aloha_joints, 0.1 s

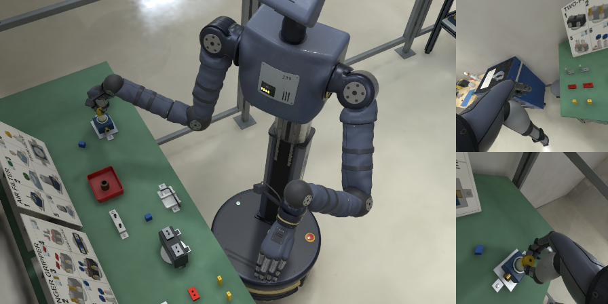R joints 14 3 72 102 -29 -76 26, 226 -657 110, 2 0 -100, -23 -97 0, 18, tips 15 30 124, 24 62 125, 6 63 126, -10 42 56, -22 42 51. L joints 34 22 -19 114 20 -102 27, 555 199 304, 0 0 -100, -100 0 0, 96, tips 15 12 123, 21 -106 124, 4 -106 125, -13 -107 122, -28 -104 102. Torso joints 938. Base. Camera 1194 387 1658, -53 -27 -80, -48 88 2
[0.591, 0.392, -0.340, 1.993, 0.356, -1.788, 0.464, 1.00, 0.015, 0.012, 0.123, 0.021, -0.106, 0.124, 0.004, -0.106, 0.125, -0.013, -0.107, 0.122, -0.028, -0.104, 0.102, 0.248, 0.054, 1.263, 1.785, -0.503, -1.321, 0.462, 0.18, 0.015, 0.030, 0.124, 0.024, 0.062, 0.125, 0.006, 0.063, 0.126, -0.010, 0.042, 0.056, -0.022, 0.042, 0.051, 0.938, 0.000, 0.000, 0.000]

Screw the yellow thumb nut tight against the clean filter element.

[0.590, 0.393, -0.338, 1.997, 0.358, -1.790, 0.464, 1.00, 0.015, 0.012, 0.123, 0.021, -0.106, 0.124, 0.004, -0.106, 0.125, -0.013, -0.107, 0.122, -0.028, -0.104, 0.102, 0.397, 0.068, 1.278, 1.682, -0.832, -1.387, 0.791, 0.03, 0.018, 0.058, 0.113, 0.021, 0.048, 0.120, 0.006, 0.048, 0.119, -0.010, 0.043, 0.056, -0.021, 0.041, 0.051, 0.938, 0.000, 0.000, 0.000]
